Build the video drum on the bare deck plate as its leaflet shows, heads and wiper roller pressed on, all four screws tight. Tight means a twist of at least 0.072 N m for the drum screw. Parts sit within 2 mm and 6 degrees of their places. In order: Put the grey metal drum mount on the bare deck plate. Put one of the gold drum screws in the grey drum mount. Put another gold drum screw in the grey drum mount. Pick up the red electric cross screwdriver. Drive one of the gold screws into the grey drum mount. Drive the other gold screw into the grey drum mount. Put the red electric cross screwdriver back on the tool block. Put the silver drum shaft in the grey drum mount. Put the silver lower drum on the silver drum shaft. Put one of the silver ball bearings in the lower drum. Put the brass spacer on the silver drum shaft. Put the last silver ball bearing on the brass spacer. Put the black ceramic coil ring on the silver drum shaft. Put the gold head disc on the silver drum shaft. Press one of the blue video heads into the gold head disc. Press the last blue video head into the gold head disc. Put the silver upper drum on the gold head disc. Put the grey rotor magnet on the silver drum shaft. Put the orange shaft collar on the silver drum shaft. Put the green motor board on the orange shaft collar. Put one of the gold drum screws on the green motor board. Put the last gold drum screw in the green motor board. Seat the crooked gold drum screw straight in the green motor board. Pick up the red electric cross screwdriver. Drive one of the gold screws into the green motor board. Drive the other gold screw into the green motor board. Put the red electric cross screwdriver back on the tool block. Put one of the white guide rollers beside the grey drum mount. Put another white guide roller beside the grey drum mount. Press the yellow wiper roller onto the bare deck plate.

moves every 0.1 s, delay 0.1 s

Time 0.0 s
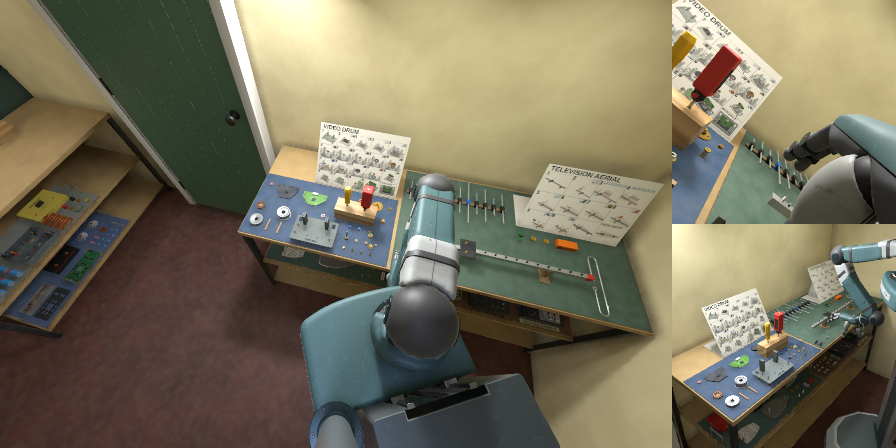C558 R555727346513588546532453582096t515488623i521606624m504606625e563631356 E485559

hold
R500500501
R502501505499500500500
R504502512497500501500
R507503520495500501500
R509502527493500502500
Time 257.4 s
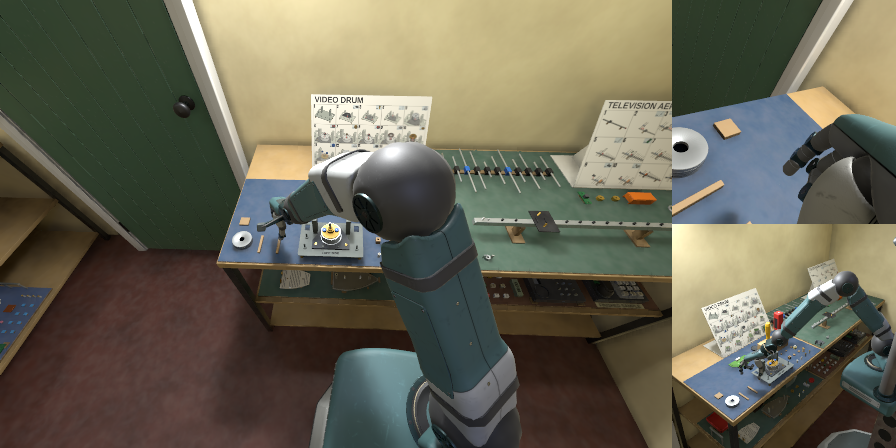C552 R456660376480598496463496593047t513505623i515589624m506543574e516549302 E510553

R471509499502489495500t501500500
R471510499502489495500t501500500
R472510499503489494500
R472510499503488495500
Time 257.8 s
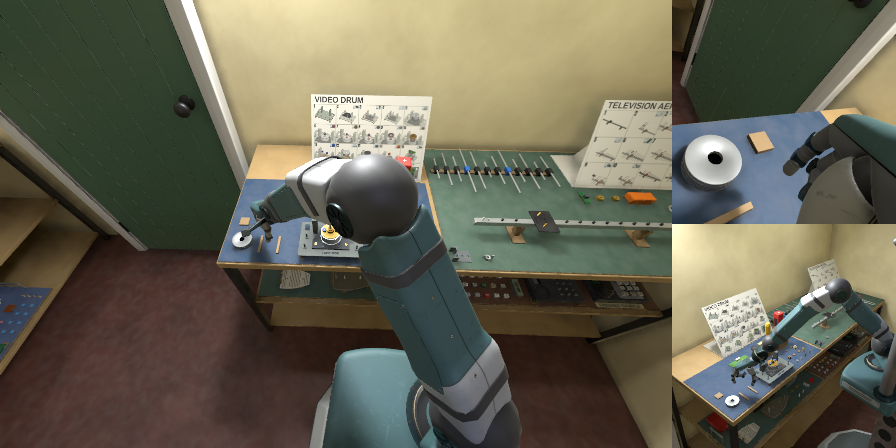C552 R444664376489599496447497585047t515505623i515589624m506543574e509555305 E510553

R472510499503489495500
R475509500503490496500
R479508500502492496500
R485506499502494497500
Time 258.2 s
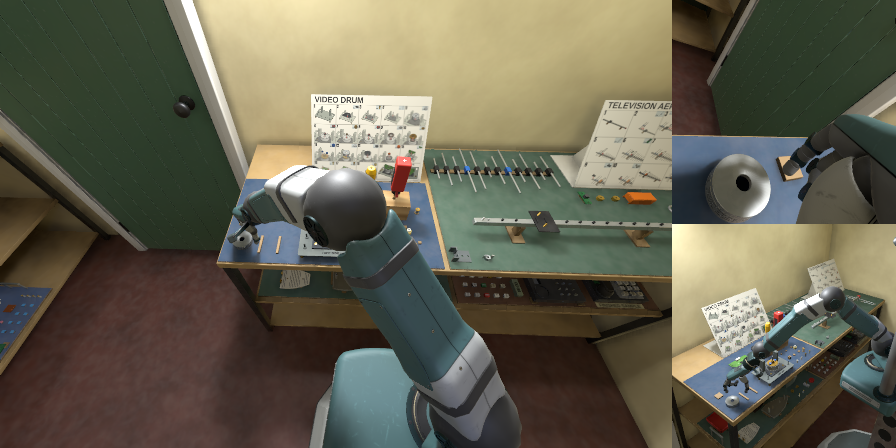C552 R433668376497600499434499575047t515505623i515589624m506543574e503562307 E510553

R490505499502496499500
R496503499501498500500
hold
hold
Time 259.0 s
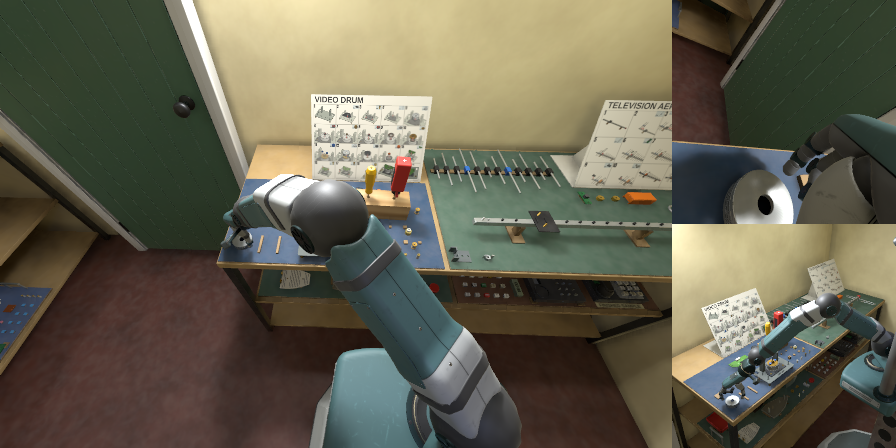C552 R428673375500600501430499571047t515505623i515589624m506543574e500566308 E510553

R500511500
R500507500
hold
hold
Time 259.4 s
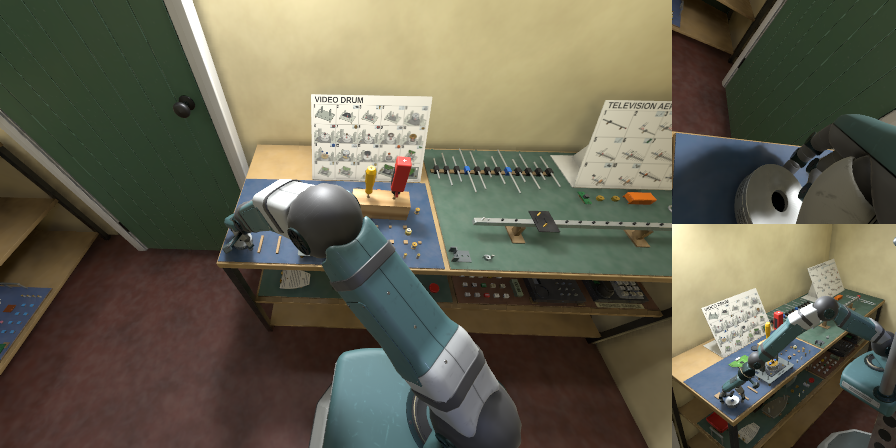C552 R428677375499600501430499571047t515504623i515589624m506543574e499568309 E510553

R500501499
Rt500504495i500495492
Rt500505493
Rt500504493i500496492
Rt500505491i500496492
Rt500502497i500495493
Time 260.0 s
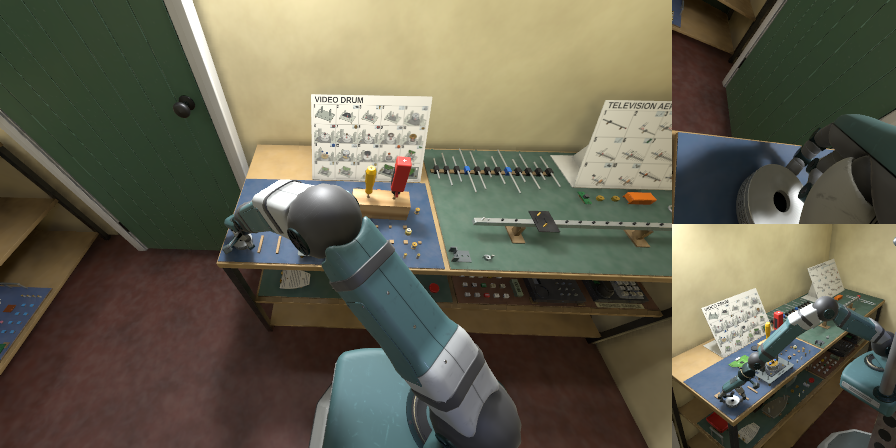C552 R428677375499600501430499571039t515509616i515583615m506543574e499568309 E510553

Rt500503500i500498501
Rt500506502i501494504m500500498
Rt501512500i501490503m501500497
Rt501512499i502489499m501500497
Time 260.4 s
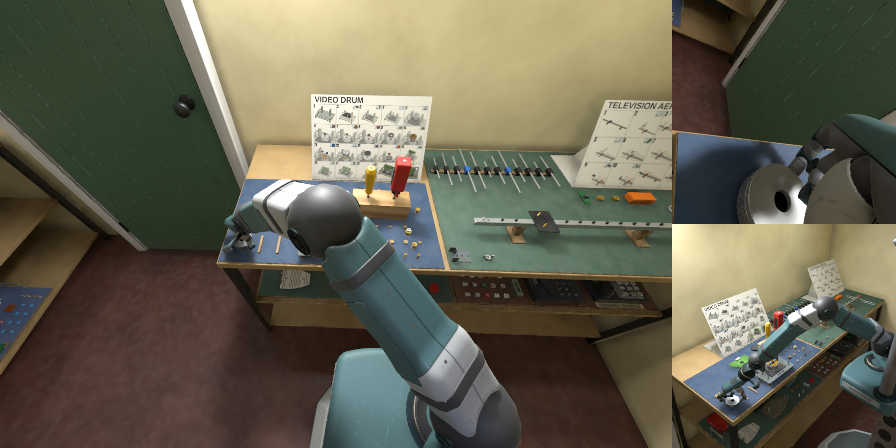C552 R428677375499600501430499571036t515511614i515582614m506543573e499568309 E510553

R501500501t501511498i501489497m500500497
Rm500500497
Rt500511498m500500497
Rm500500497
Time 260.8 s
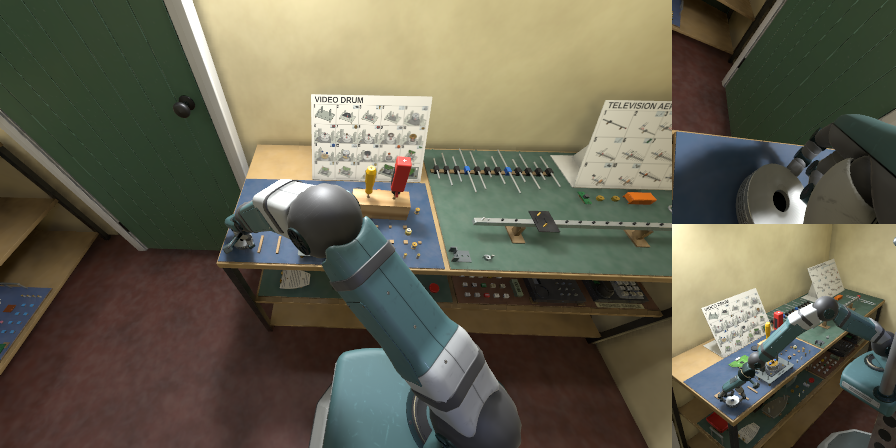C552 R428677375499600501430499571036t516512614i515581614m506543569e499568309 E510553

R500499499
R500498500m500500497
R500496500
R500494500
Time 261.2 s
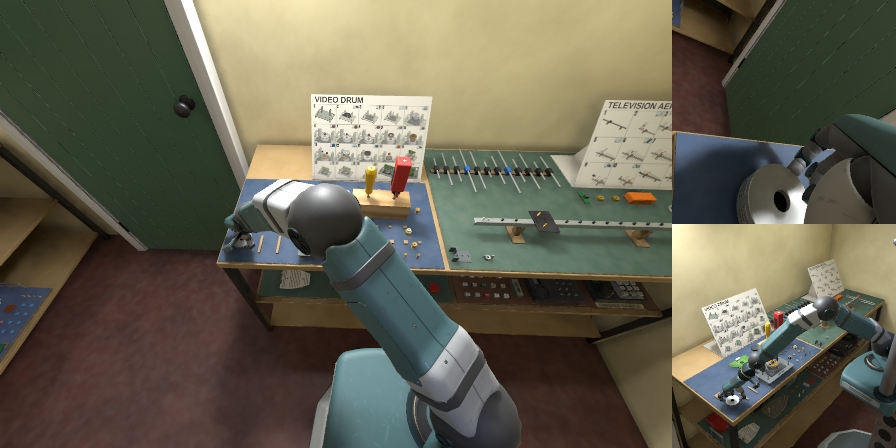C552 R428676375499600501430499571035t515512614i515581614m506543565e499568309 E510553

R502490499m500501498
R506484499
R515478500500502500500
R526474500500504500500
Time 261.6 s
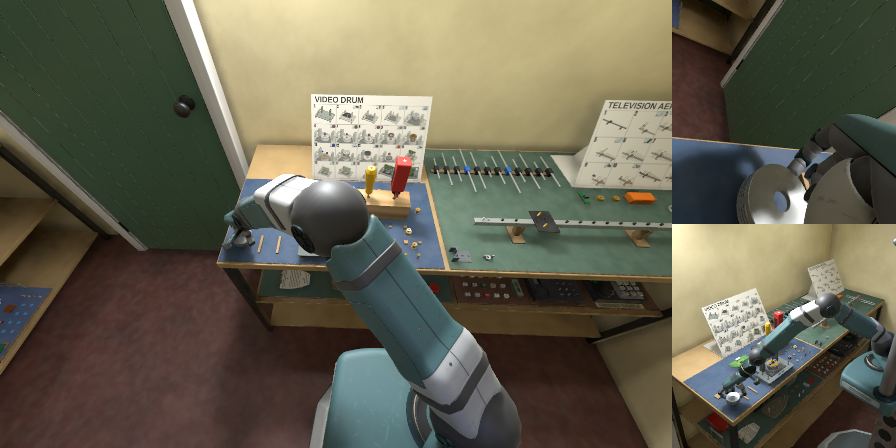C552 R431670375499600501430499572036t515512614i515581614m506544563e502562307 E510553

R537473500500505500500
R545473500500506500500
R550475501500507499500
R552478501499507499500
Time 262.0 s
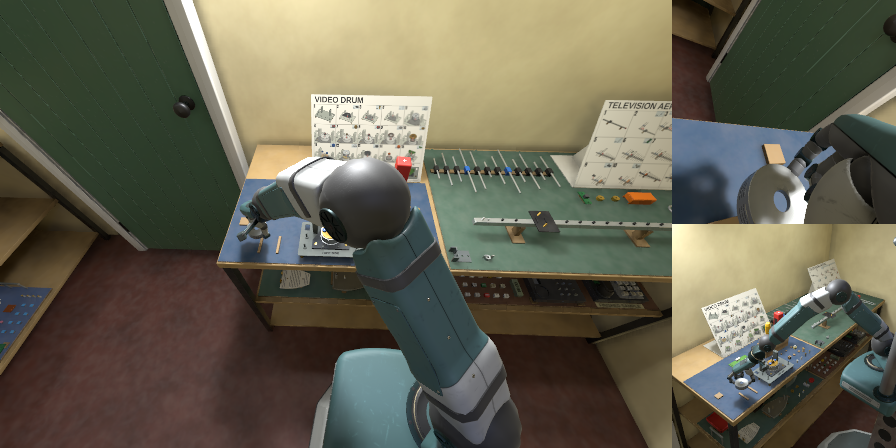C552 R449659375499600501437498578036t515512614i515581614m506544563e513550302 E510553

R553481501499508499500
R554482502500508499500
R555484502500509499500
R556487502499510499500
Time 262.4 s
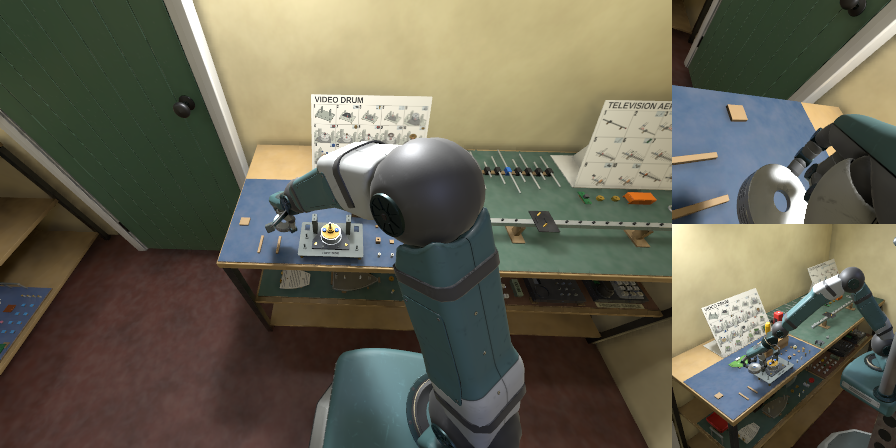C552 R471651374499600501447498585036t515512614i515581614m506544563e525541296 E510553

R557491502499510499500
R557495502500510499500
R550502502500509500500
R538510501500507500500
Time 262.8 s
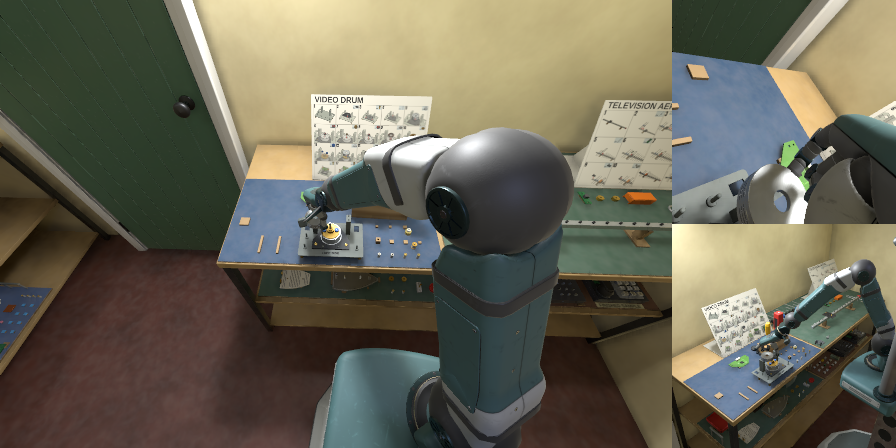C552 R493649374499600501460499591036t515512614i515581614m506544563e534536291 E510553

R524518502500504499500
R512523502500502499500
R505521501
R502515500
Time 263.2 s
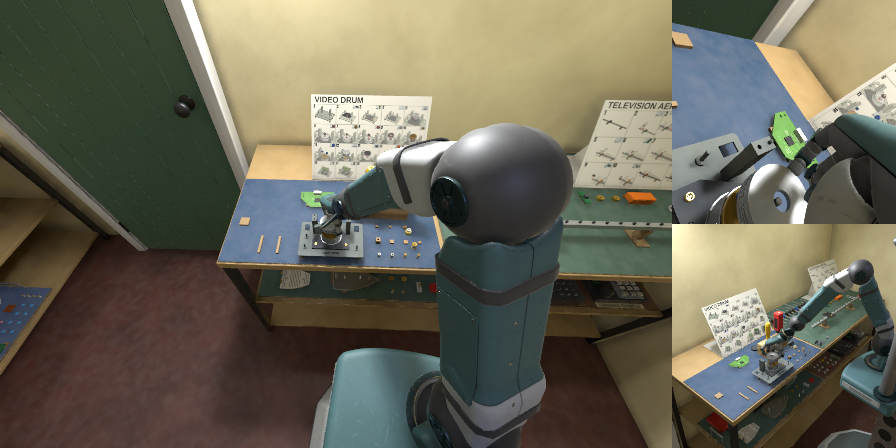C552 R499658375500600501463499593036t515512614i515581614m506544563e535538295 E510553

R501509500
hold
hold
hold
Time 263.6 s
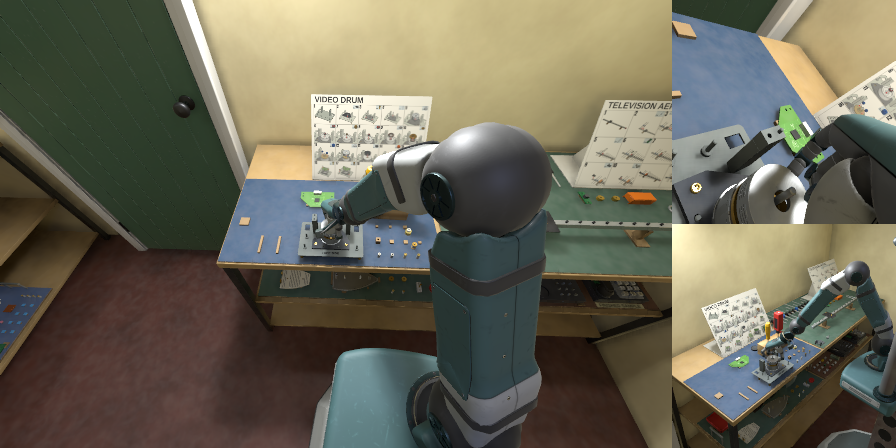C552 R499660375500600501463499593036t515512614i515581614m506544563e534539297 E510553

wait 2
R499501500500500500500
R499502500
R499502499
R499502499
hold
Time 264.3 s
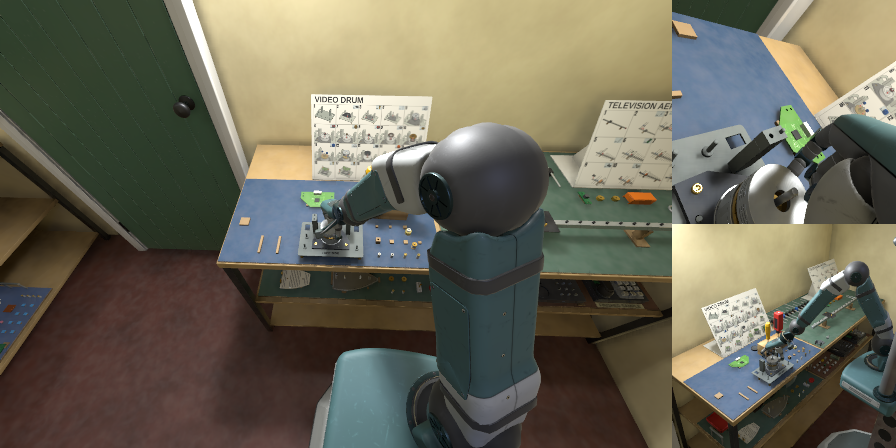C552 R499661374500600501463499593036t515512614i515581614m506544563e534540298 E510553

R500502500
R500502500
R500502500
R501502500
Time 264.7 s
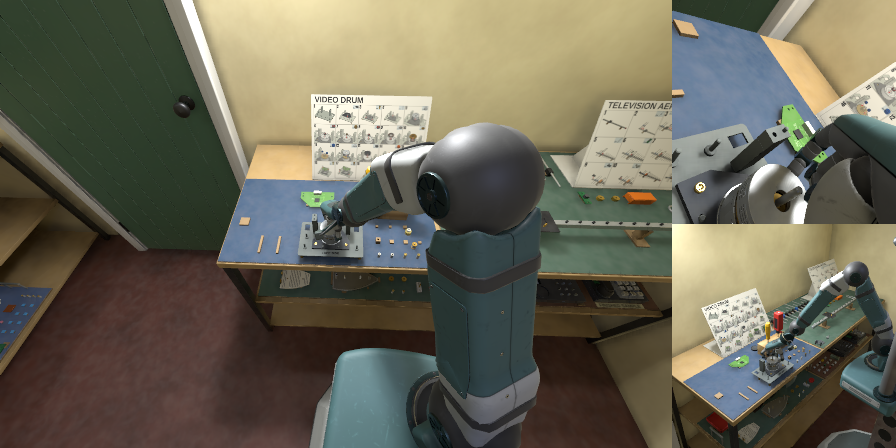C552 R499661375499600501463499593036t515512614i515581614m506544563e533540298 E510553

R502503499
R501503499
hold
hold
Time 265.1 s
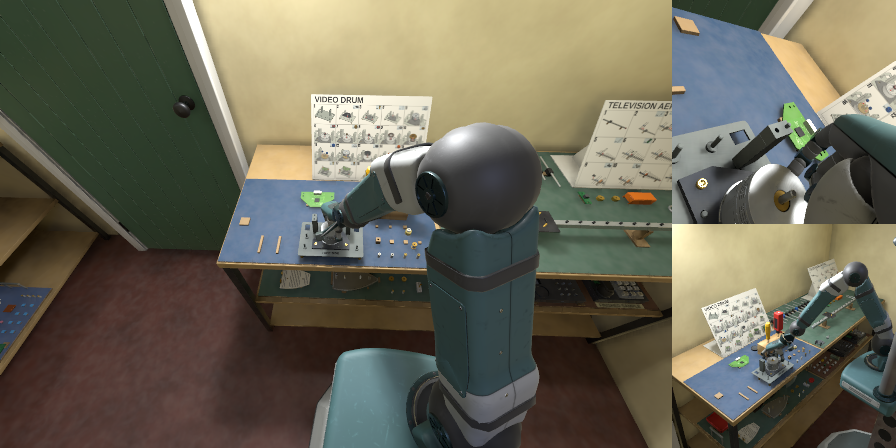C552 R499663374500600501463499593036t515512614i515581614m506544563e533540299 E510553

R501500501
hold
hold
hold
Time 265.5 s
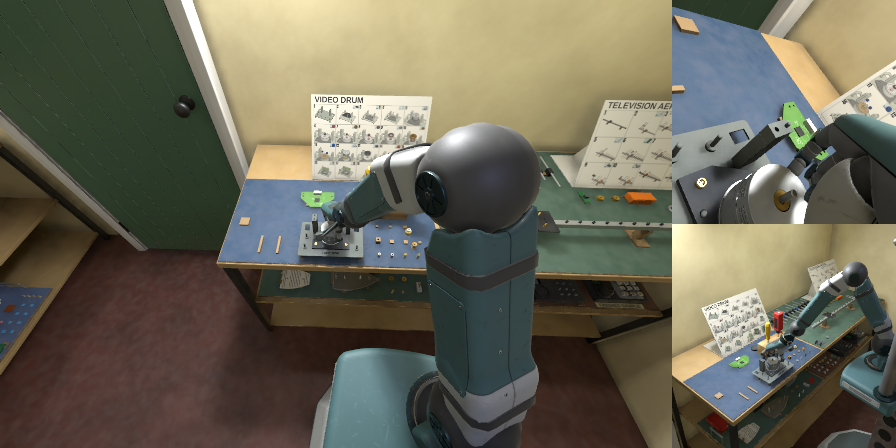C552 R499663374500600501463499593036t515512614i515581614m506544563e533540299 E510553

Rt500506500i501493499
Rt500501500i500499500
Rt500498503i500502503
Rt500497506i500504507
Rt500495509i500503510m500500502
Rt499497507i500502507m500499506
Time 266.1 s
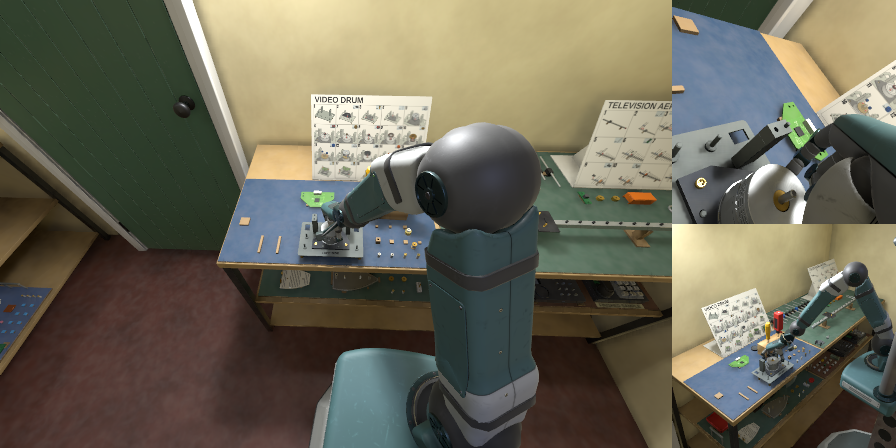C552 R499663374500600501463499593043t515507620i515586621m506544564e533540299 E510553

Rt500498503i500503503m500500506
Rt501499501m500500506
R499498499t501498500m500500505
R499493499
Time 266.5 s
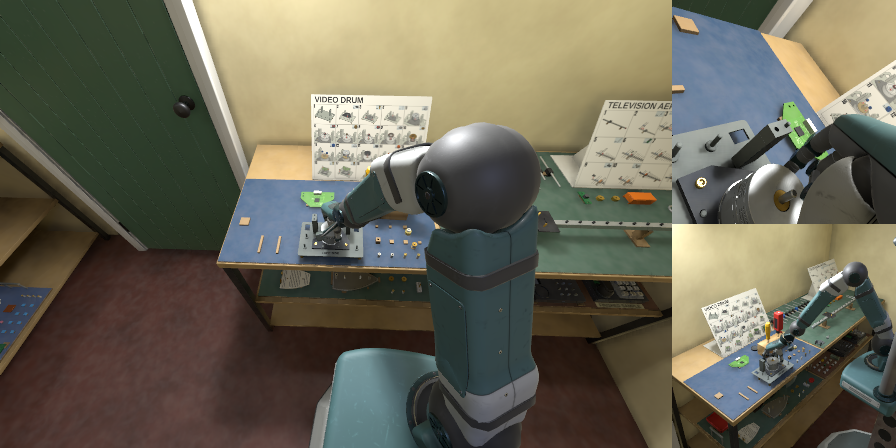C552 R499662374500600501463499593046t515505624i515589624m506544572e533540298 E510553

R500488500m500500503
R501485500
R500487500
R500493500
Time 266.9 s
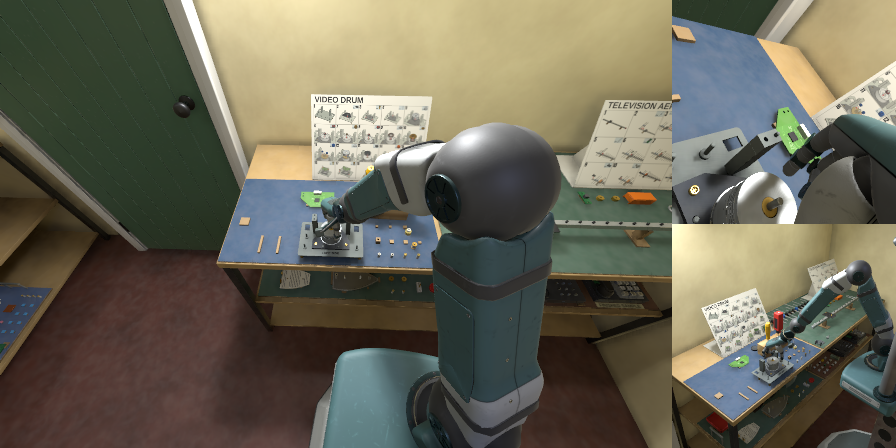C552 R499657374500600501463499593048t515504624i515589624m506544574e535538295 E510553

hold
hold
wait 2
Rt500497501i500504501
Rt500492501i500510501
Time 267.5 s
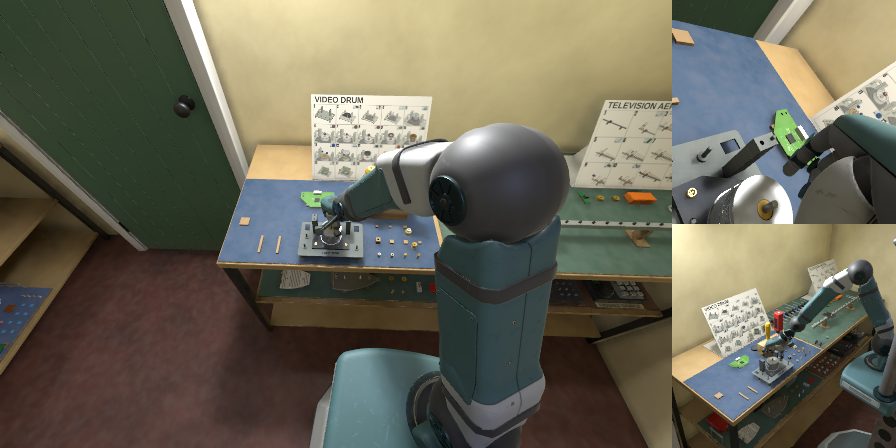C552 R499657374500600501463499593049t515503624i515591625m506544574e535538295 E510553

Rt500487500i500513500
Rt500488498i501511498
Rt500492498
R500499500
